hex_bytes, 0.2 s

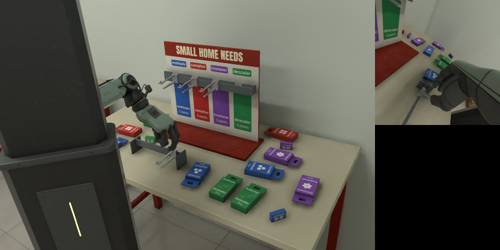R -133 654 1082, 5 100 7, 82 0 -58, 20, tips 20 37 148, 31 76 149, 8 76 149, -13 48 79. Base. Camera 1522, -4 47 88, 100 9 0

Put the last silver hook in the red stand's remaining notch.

7FA800845800800800E1E80E84E7EE8017E27FA8007ED7FA8008007DD800800800
